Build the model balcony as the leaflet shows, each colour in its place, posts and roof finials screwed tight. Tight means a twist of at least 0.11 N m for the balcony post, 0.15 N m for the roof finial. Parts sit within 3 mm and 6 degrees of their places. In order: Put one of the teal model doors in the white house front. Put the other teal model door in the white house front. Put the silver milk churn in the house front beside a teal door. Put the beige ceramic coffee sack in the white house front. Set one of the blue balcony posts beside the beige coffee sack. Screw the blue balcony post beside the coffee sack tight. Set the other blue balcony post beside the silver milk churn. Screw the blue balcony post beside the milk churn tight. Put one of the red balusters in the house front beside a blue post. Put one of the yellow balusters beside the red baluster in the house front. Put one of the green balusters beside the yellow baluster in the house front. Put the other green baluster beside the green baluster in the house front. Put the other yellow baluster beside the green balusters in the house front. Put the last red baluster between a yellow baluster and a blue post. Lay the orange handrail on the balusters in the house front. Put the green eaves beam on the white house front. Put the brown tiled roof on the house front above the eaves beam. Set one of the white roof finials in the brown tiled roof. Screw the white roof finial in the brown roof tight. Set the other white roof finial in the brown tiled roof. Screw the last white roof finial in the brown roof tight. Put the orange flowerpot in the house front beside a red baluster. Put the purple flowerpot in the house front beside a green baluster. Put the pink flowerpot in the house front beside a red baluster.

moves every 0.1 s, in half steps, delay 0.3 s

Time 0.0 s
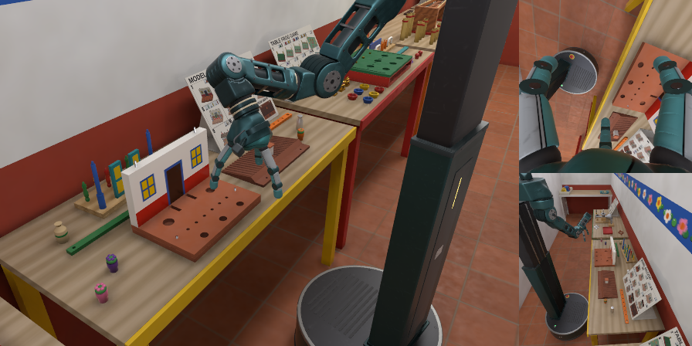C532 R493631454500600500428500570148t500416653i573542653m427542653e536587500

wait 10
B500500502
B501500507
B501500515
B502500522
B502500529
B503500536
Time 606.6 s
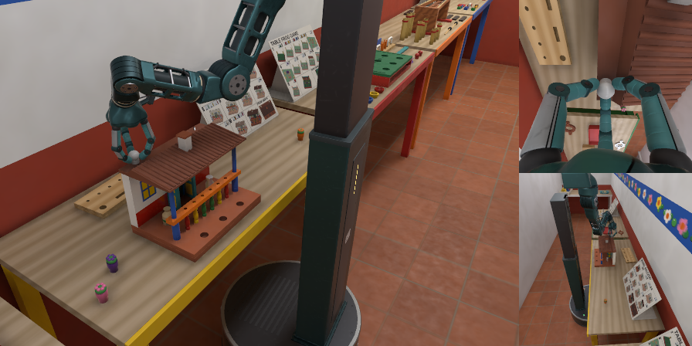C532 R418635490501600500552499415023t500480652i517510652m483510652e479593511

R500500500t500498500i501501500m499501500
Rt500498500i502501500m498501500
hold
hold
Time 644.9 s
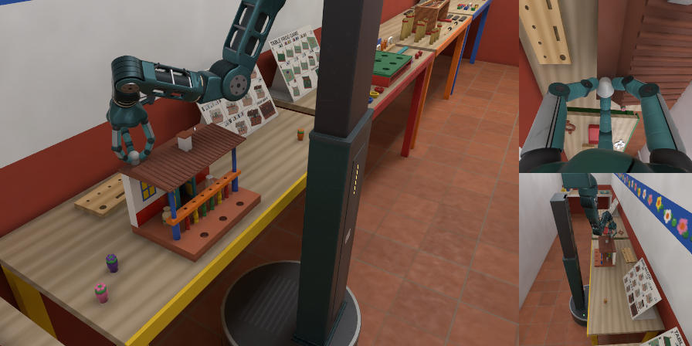C532 R418635489500600500549499413023t500480652i517510652m483510652e480593512

R500500502500500500500i492496497
Ri492496497
hold
Rt500503498i496498498m504498498
Rt500500499i499500500m501500500
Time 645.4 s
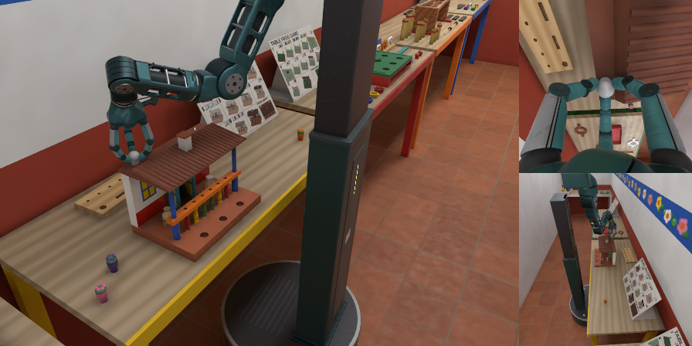C532 R418635490501600499539499408023t500480652i517510653m483510652e477592510

Rt500499500i501500500m499500500
Rt500498500i501501500m499501500
Ri502501500m498501500
R500500500t500497500i503501500m498501500
Rm498501500
hold
R500500500500488500500
R500500500500468500500
R500500498500448500500
R500498498500430500500
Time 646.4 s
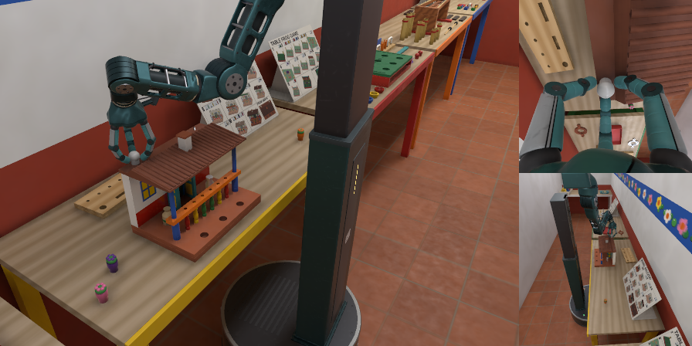C532 R418635490501600500539499408032t500475652i521512653m479512652e477592510

R502500500500420500500
R500500502500416502500
R500498502498418502500
R500498502498418500500
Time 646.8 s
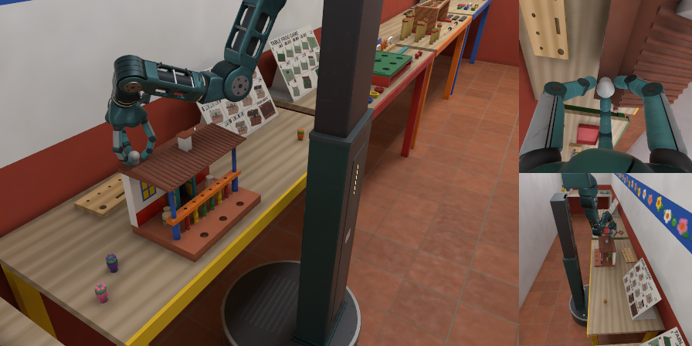C532 R418635489501600500570499428032t500475652i521512653m479512653e482595513

R500500500500424500500
R498500500500438502500
R500500502500458502500
hold
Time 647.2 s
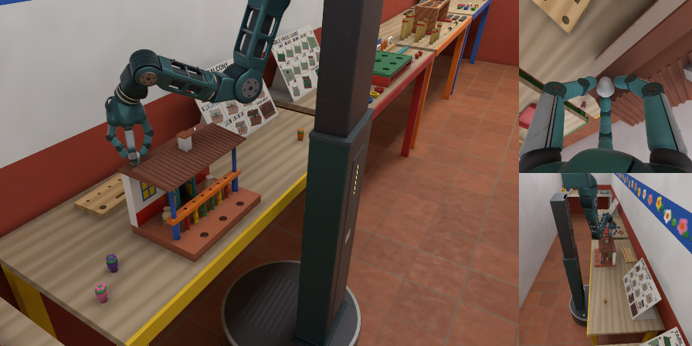C532 R418635489501600500599499483032t500475652i521512653m479512653e488598519

R500500500
hold
Rt500505500i495497499m504497500
hold
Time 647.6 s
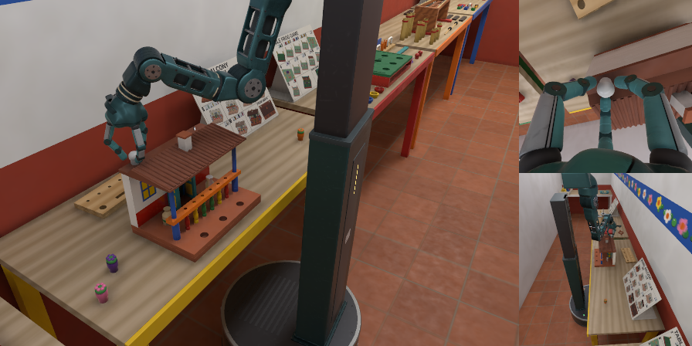C532 R418635490500600501599500516032t500475652i521512653m479512653e490599522

Rt500505500i495497500m504497500
Rt500505500i500500499m501500500
Rt500502499i496498498m504498498
Rt500505497i492495496m508495496
Rt500508496i488493495m513493494
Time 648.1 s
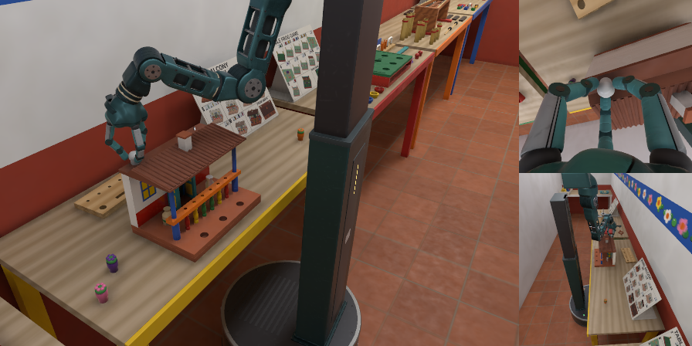C532 R418635490500600501599500515025t500480653i518511653m482511653e490599522

hold
R500500500500508500500i489494495
R500500500500524498500m511494495
R500502500500542498500
R500502500500558500500
R502500500500564500500
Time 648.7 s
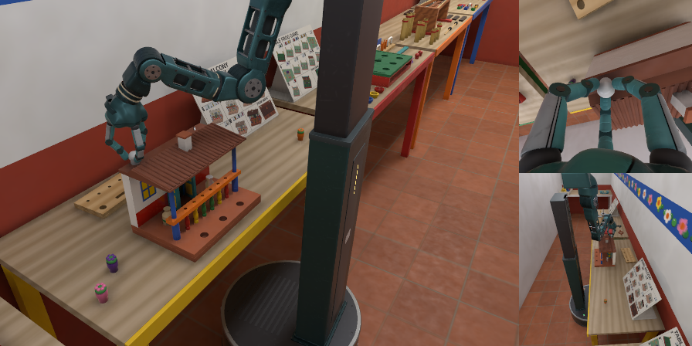C532 R418635490500600501599500513023t500481652i517510652m483510652e490599522

R502500500500566500500
R500502500500568500500
R502500500502568500500
R502500500502568500500
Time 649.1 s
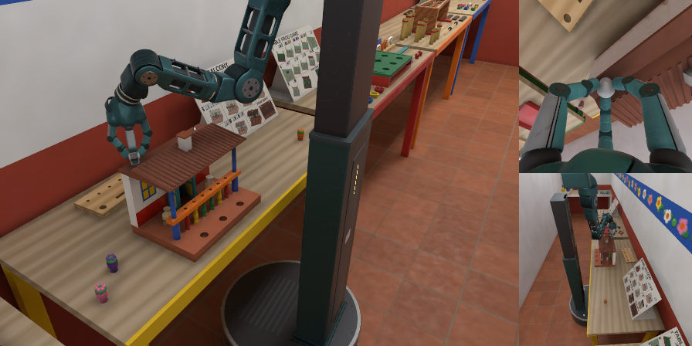C532 R418635490501600500597499474023t500481652i517510652m483510652e487598519

R502502500500566500500
R502502500500560500500
R500500500500550498500
R500500500500534498500t500504499i495497498m506497498
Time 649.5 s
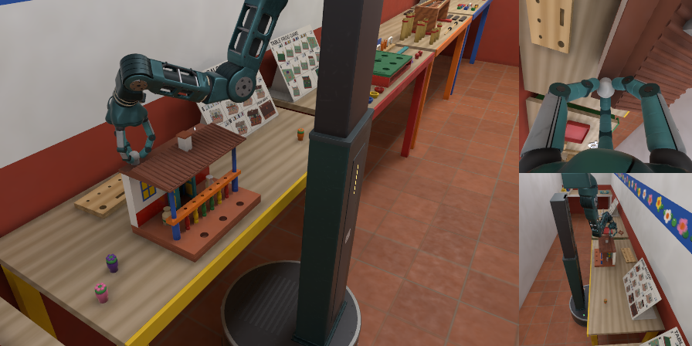C532 R418635490500600500575500434023t500481652i517510652m483510652e482595514

Rt500499500i499500500m501500500
Ri501500500m499500500
Rt500498500i501501500m499501500
R500502500500500500500t500498500i502501500m498501500
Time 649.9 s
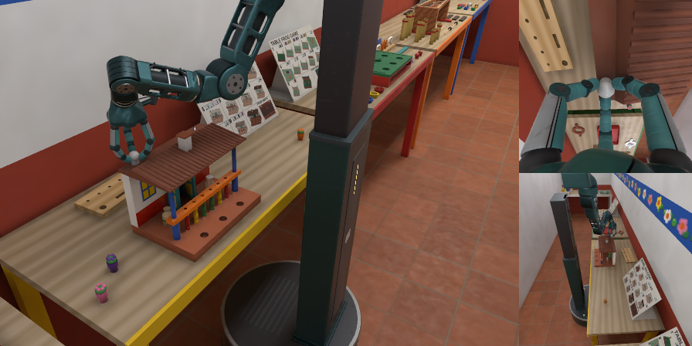C532 R418635490501600500540499408023t500481652i517510652m483510652e477592510

Rt500497500i502501500m498501500
Ri502501500
hold
Rt500499500
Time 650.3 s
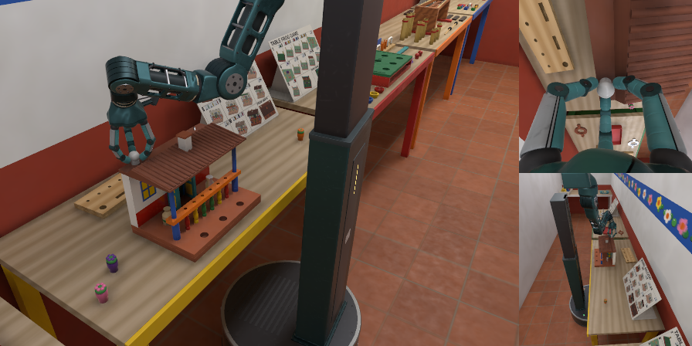C532 R418635490501600500539499408028t500478652i519511653m480511653e477592510

hold
R500500500500488500500
R500500498500468500500
R500500498500448500500
R500498500500430500500
R502500500500420500500
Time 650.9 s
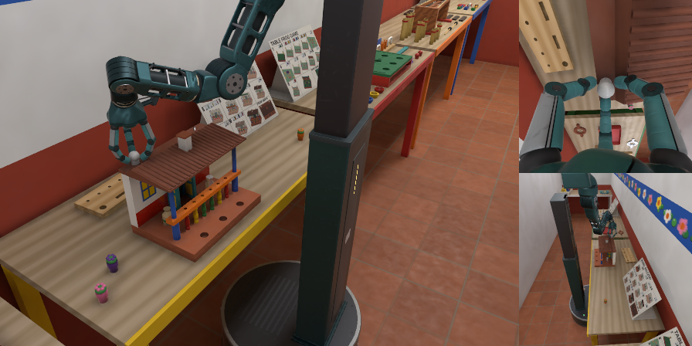C532 R418635490501600500542500409032t500475652i521512653m479512653e478592511

R500500500500416500500
R500498502498416500500
R500498502498418502500
R500500500500426502500
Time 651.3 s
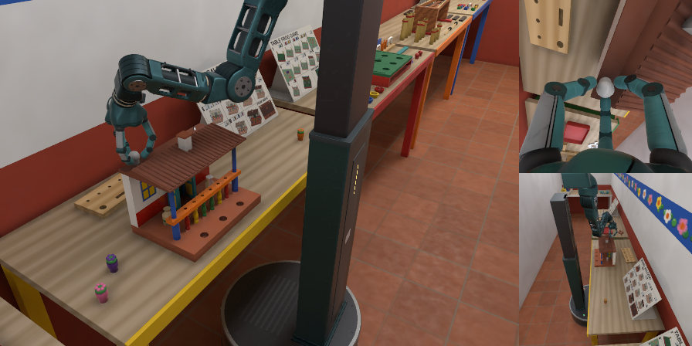C532 R418635489501600500580499440032t500475652i521512653m479512653e483596515

R500500502500438500500
R500500502498458500500
R498500500498482502500
R500500500500496500500
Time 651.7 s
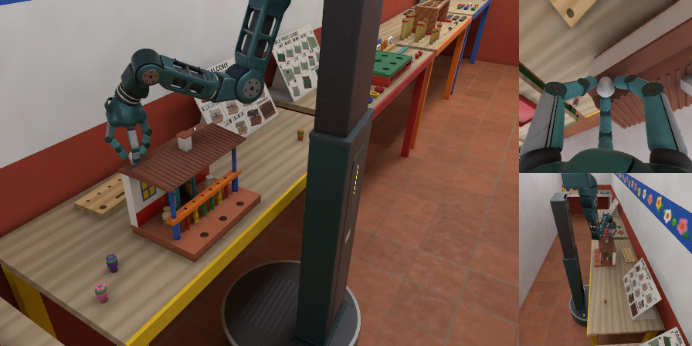C532 R418635489501600501600499497032t500475652i521512653m479512653e489599520

hold
Rt500505500i496497500m505497500
hold
Rt500505500i495497500m505497500
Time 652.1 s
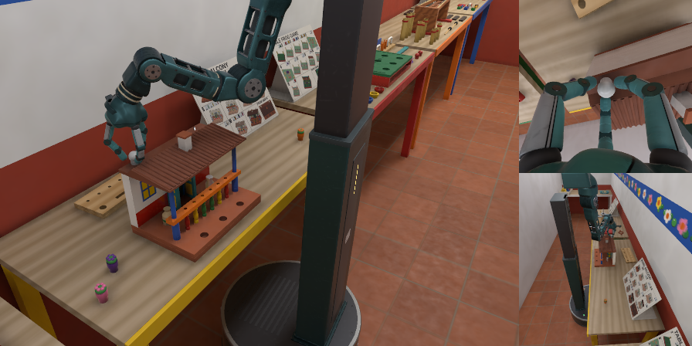C532 R418635489500600501599500516032t500475652i521512653m479512653e490599522

Rt500501500i498499499m502499499
Rt500504498i494497497m506496497
Rt500507496i490494495m510494494
Rt500509496i488493494m512493493
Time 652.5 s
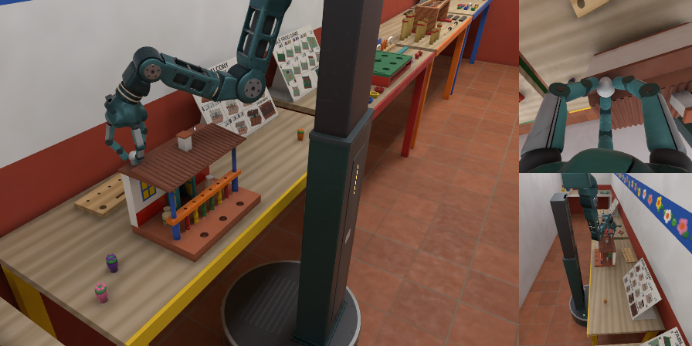C532 R418635490500600501599499516025t500479653i518511653m482510653e490599522

Rm512493494
R500498500500508500500
R500498500500526500500
R500500500500544500500
R500500500500556500500
R500500500500564500500
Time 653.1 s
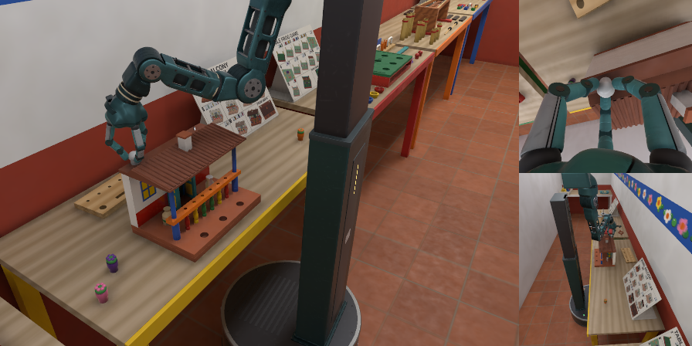C532 R418635489501600501599499515023t500480652i518510652m483510652e490599522

R500500500500566500500
R500500500500568500500
R500500500502568500500
R500500500502566500500
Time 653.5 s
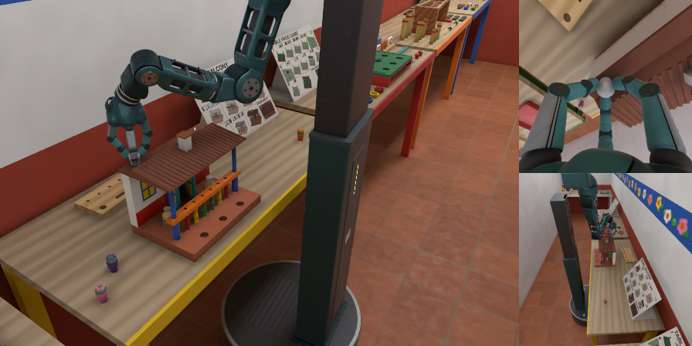C532 R418635490501600500596499474023t500480652i517510652m483510652e487598519

R500500500500566500500
R500500500500560500500
R500500500500550498500
R500500500500534498500
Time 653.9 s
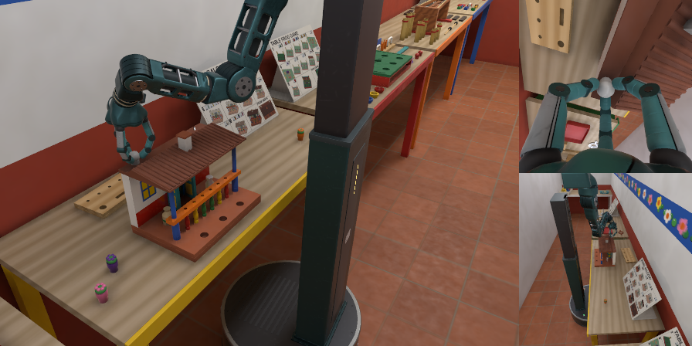C532 R418635490501600500575500434023t500480652i517510652m483510652e482595514

hold
hold
R500500500500500500500
hold
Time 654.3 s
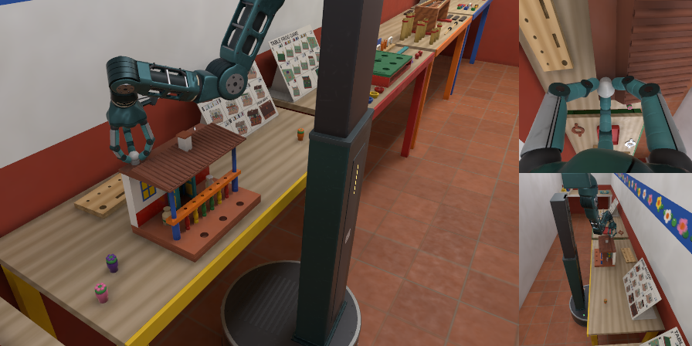C532 R418635490501600500540499409023t500480652i518510652m483510652e477592510

hold
Rt500504499i494497498m506497498
Rt500499500i499500500m501500500
Ri501500500m499500500
R500500500t500498500i501501500m499501500
Rt500498500i502501500m498501500
Rt500497500i502501500m498501500
Rt500499500
Rt500499500m498501500
hold
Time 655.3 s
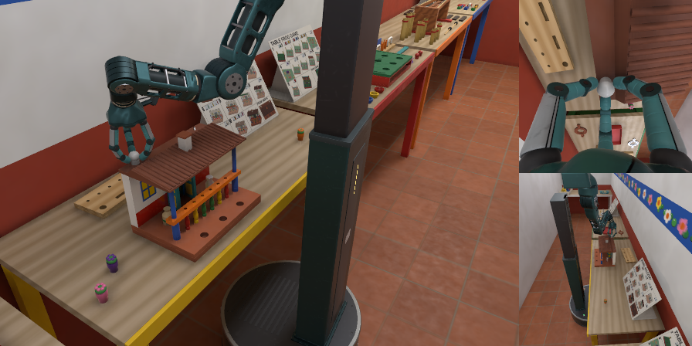C532 R418635490501600500539499408028t500477652i520511653m481511653e477592510

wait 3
R502500500500488500500
R502500500500468500500
R500500500500448500500
R500498500500430500500
R500500500500420500500t500499500
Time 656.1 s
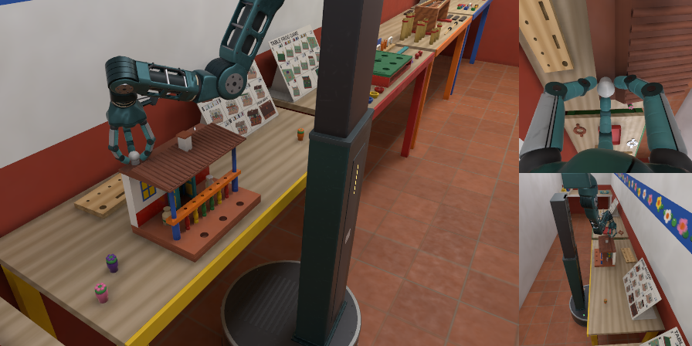C532 R418635490501600500542499409031t500476652i521512653m479512653e478592510

R500500500500418502500
R502500502498418502500
R502500502498416500500
R500500502500424500500
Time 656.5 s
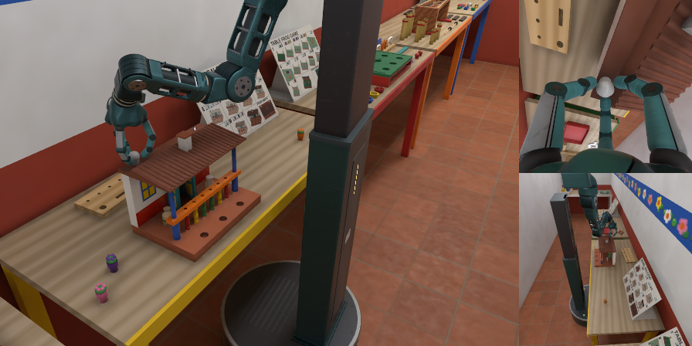C532 R418635489502600500575499434032t500476652i521512653m479512653e483596515

R498500502500438502500
R500500500500458500500
R500498500498482500500
hold
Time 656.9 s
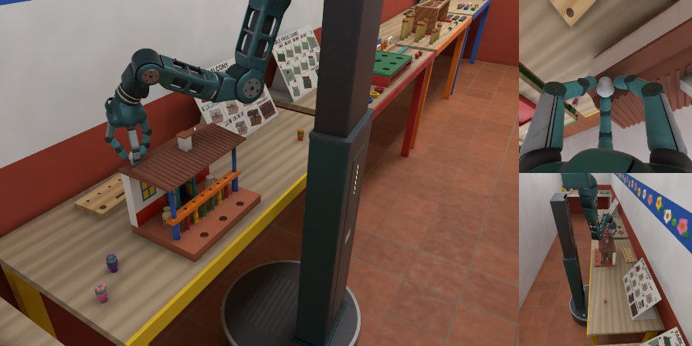C532 R418635489501600501600499497032t500475652i521512653m479512653e489599520

hold
Rt500505500i495497500m505497500
hold
Rt500505500i495497499m506497499
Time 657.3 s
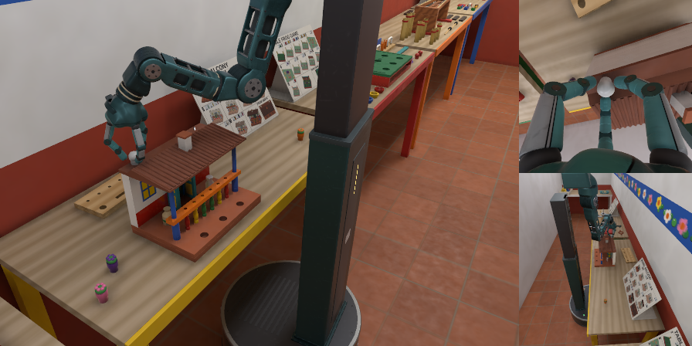C532 R418635489500600500599500516032t500475652i521512653m479512653e490599522

Ri499500499m502499499
R500502500502510500500t500503498i494497497m506497497
R500502500502526500500t500506497i490494495m510494495
R500500500500542500500m509495496
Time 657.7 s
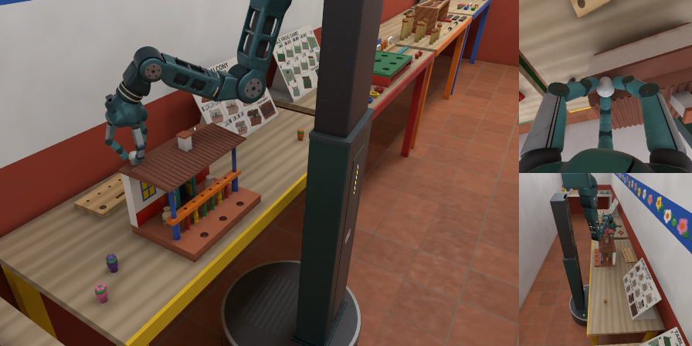C532 R418635490500600500599500516025t500479653i518511653m482510653e490599522

R500500500500556500500i491495496
R500500500500564500500
R500500500500568500500
R500500500500568500500
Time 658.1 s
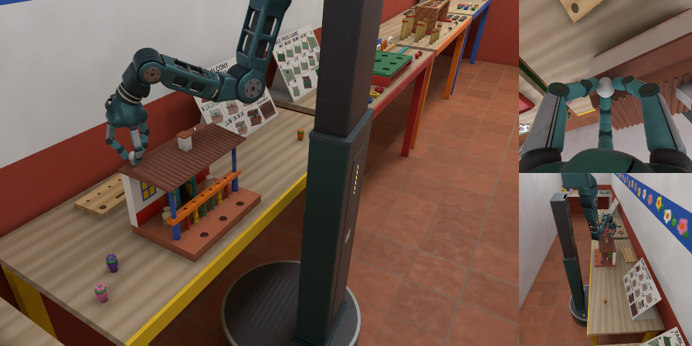C532 R418635490500600501600500498023t500479652i517510652m483510653e489599521

R500500500500568500500
R500500500500568498500
R500500500500566498500
R500500500502560500500
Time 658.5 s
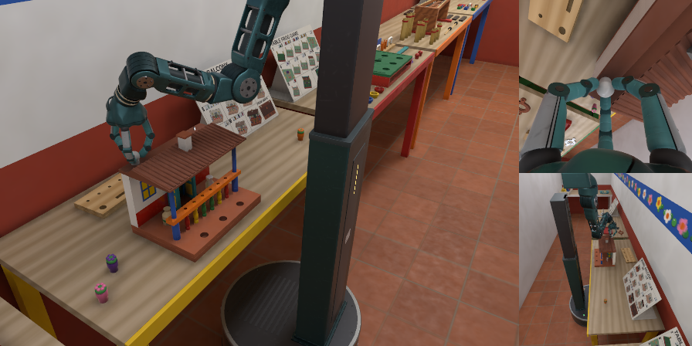C532 R418635489500600500587500450023t500480652i517510652m483510653e485597516

R500500500502550500500
R500500500500534500500t500503499i496497498m504497498
Rt500500501i499500500m500500501
Rt500499500i501500500m499501500
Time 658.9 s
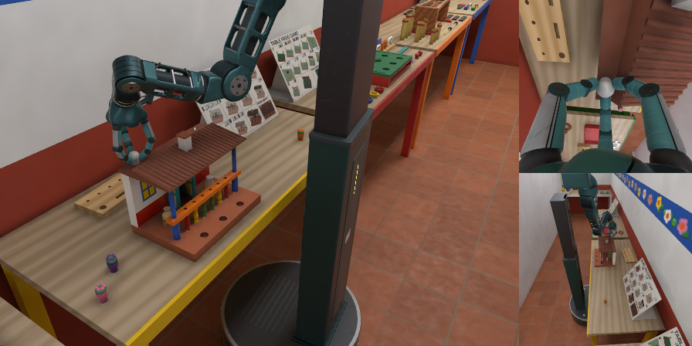C532 R418635490500600500553500415023t500480652i517510652m483510653e479593511

Rt500498500i501501500m499501500
Rt500498499i502501499m498501499
Rt500497500i502501500m498501500
Rt500499500i502501500m498501500
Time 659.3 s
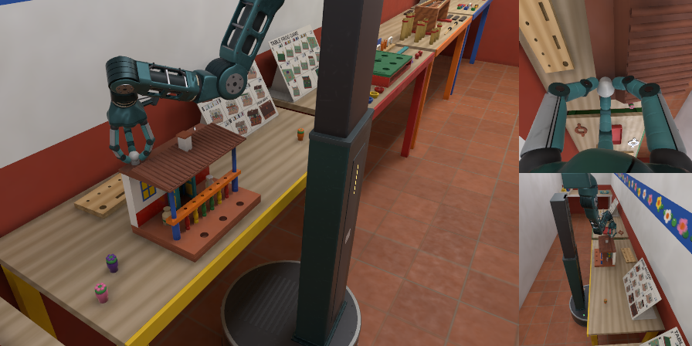C532 R418635490500600500539500408026t500478653i519511653m482511653e477592510

Rt500499500m498501500
R500500502500490500500
R500500502500470500500
R500500500500446500500
R500500498500428500500
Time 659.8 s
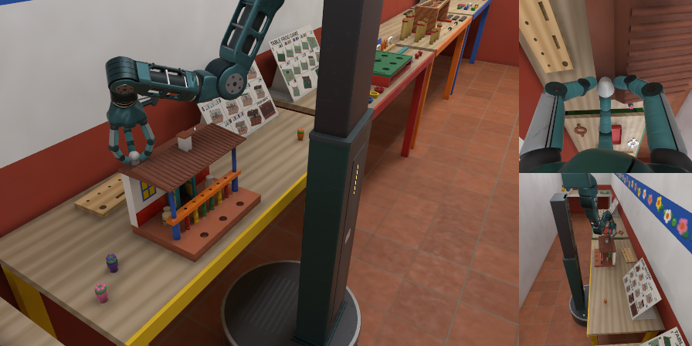C532 R418635489500600500539500408030t500476652i520512652m480512653e477592510

R500500500500420500500
R500500502500418500500
R500500502500418500500
R500500502498418502500
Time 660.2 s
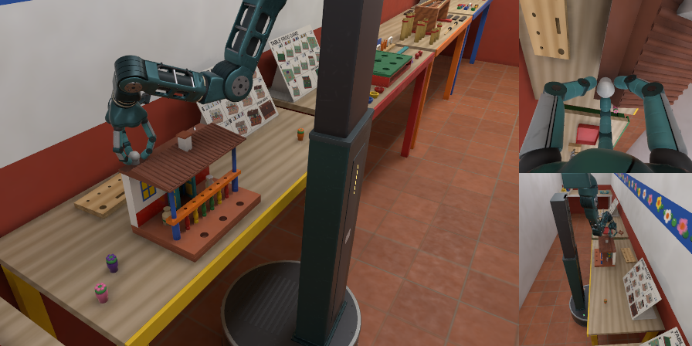C532 R418635489501600500570499429032t500476652i521512653m479512653e482595513

R500500500498424502500
R500500500500438500500
R500500500500458500500
hold
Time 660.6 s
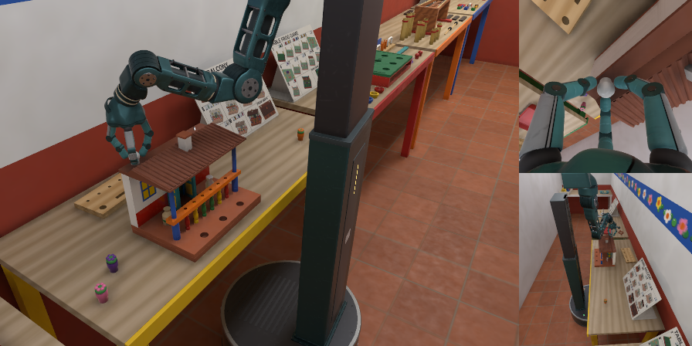C532 R418635490501600501597499475032t500476652i521512653m479512653e488598519

hold
R500500502500500500500
Rt500504500i496497500m505497500
hold
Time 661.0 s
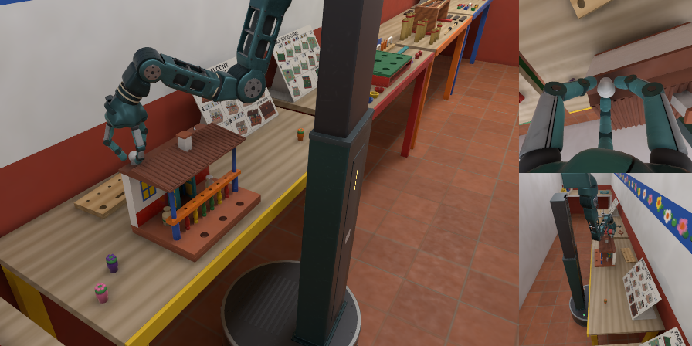C532 R418635489500600501599500516032t500476652i521512653m479512653e490599522

Rt500504500i495497500m505497500
Rt500504500i500500499m501500499
R500500500t500500501i498499499m502499499
Rt500503499i494496497m507496497
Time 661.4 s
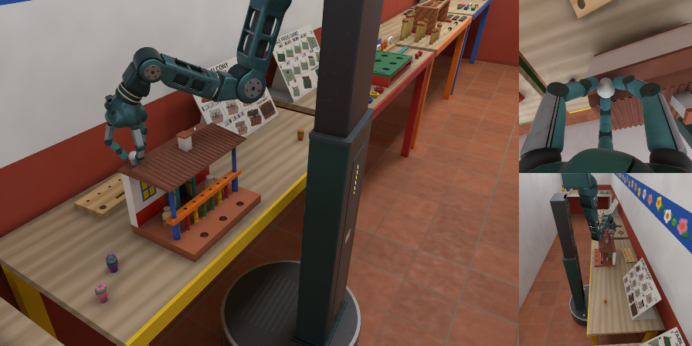C532 R418635490500600501599500516025t500479652i518511653m482511653e490599522

Rt500506497i489494496m511494495
Rt500508496i487493494m514492494
R500500500500510500500t500508496m513493494
R500498500500526500500
R500498500500542500500
R500498500500556500500
R500498500500564500500
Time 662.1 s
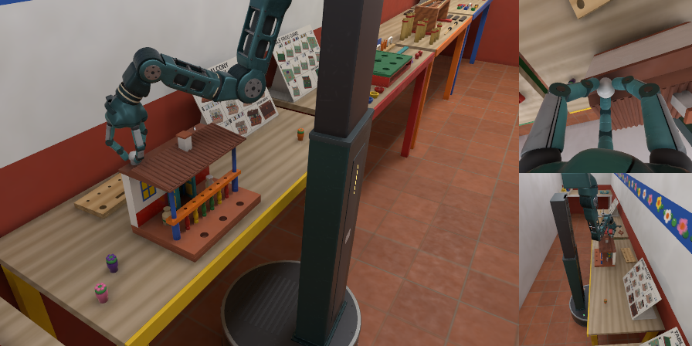C532 R418635490500600501599500513023t500481652i517510652m483510653e490599522

R500498500500568500500
R500498500500568500500
R500498500500566500500
R500498500500566500500
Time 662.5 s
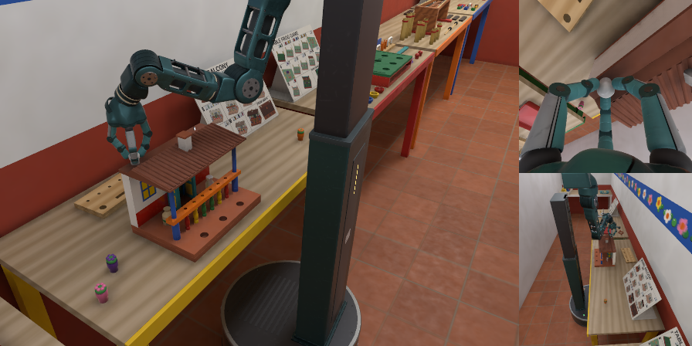C532 R418635490501600500596499474023t500481652i517510652m483510653e487598519

R500498498502568500500
R500498498502562500500
R500498498500548500500
R500498500500532500500
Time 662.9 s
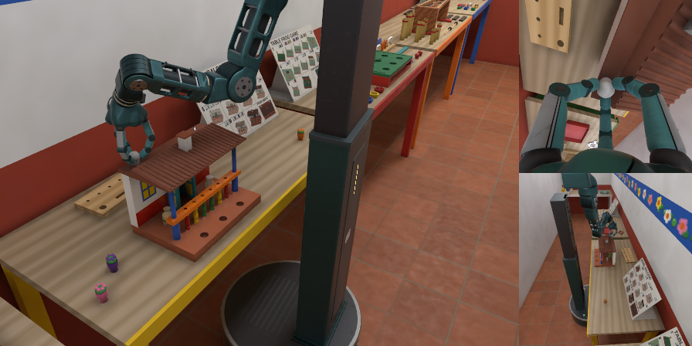C532 R418635490501600499571499430023t500481652i517510652m483510653e482595514

R500498500500514500500
hold
hold
hold
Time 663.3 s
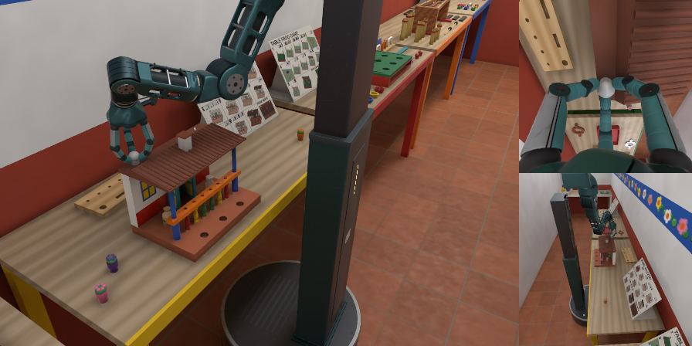C532 R418635490500600500542500409023t500481652i517510652m483510653e478592510

R500498498
hold
R500496498
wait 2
Rt500504498i494497497m506497497
Rt500501500i499500500m500500501
Rt500499500i501500500m499501500
Rt500498500i501501500m499501500
Rt500498499i501501499m498501499
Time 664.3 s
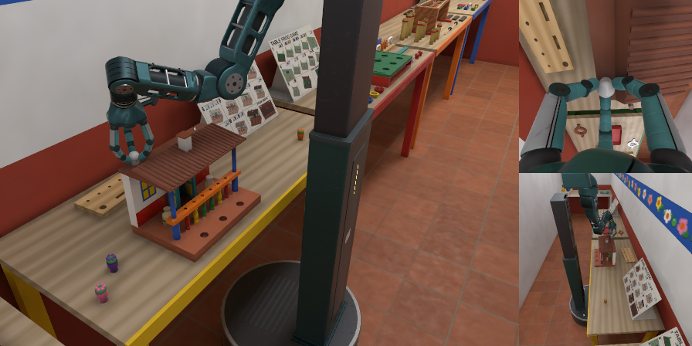C532 R418635490501600500540500408023t500480652i518510652m483510653e477592510

Rt500498500i502501500m497502500
Rt500498500i502501500
Rt500499500m498501500
R502502502500490500500
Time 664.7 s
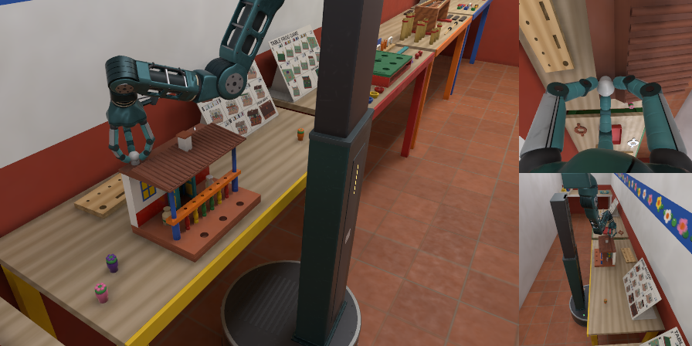C532 R418635489500600500540500408027t500478652i520511653m482511653e477592510

R502502502500470500500
R502500500500448498500
R500498500500430500500t500499501
R500500502500420500500
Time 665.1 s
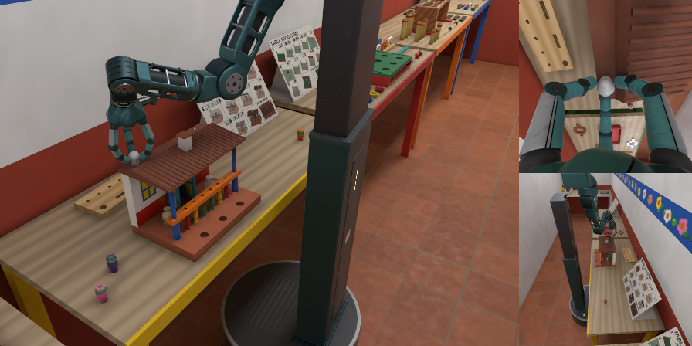C532 R418635489500600500542500409032t500476652i521512653m479512653e478592510

R500502502500416500500t500499500
R500500502498416500500
R500500502498418502500
R500500500500426502500
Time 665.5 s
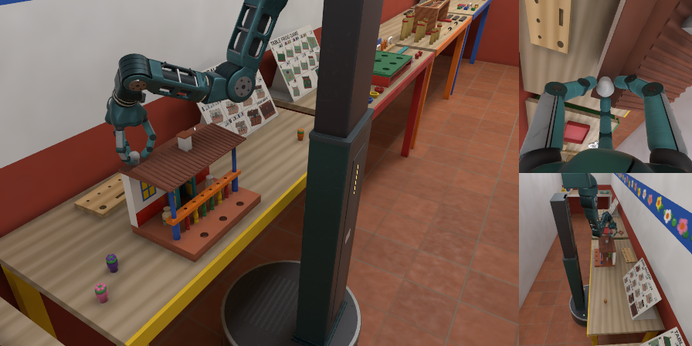C532 R418635489501600500575499434032t500475653i521512653m479512653e483596515

R500500500500438500500
R500500502498458500500
R500498502498482500500
R500500500500496500500
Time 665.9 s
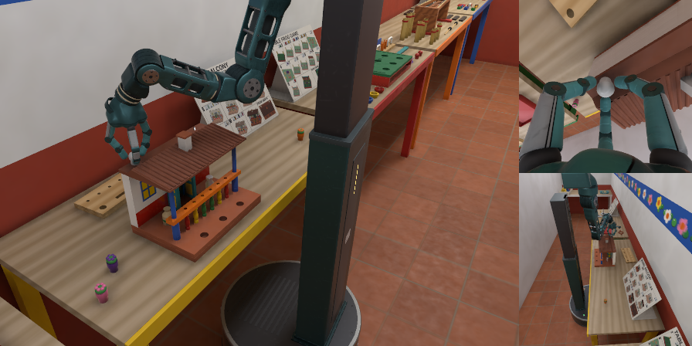C532 R418635490501600501600499490033t500475652i521512653m479512653e489599520

hold
R500500500t500505500i495497500m505497500
hold
Rt500505500i495497500m505497500
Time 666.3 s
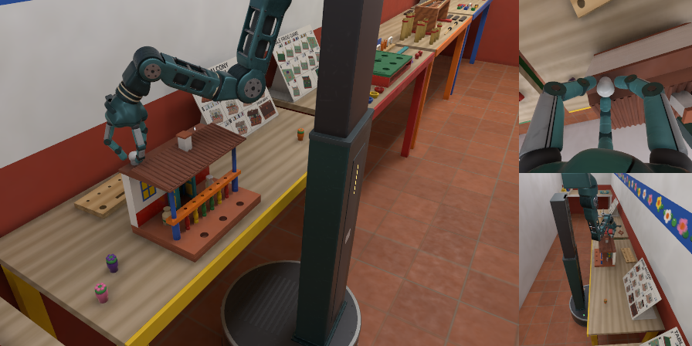C532 R418635490500600501599499516033t500475652i521512653m479512653e490599522

Rt500505500i499499499m501499499
Rt500504499i493496497m507496497
Rt500511494i484491491m516491491
Rt500517490i476486485m524486485
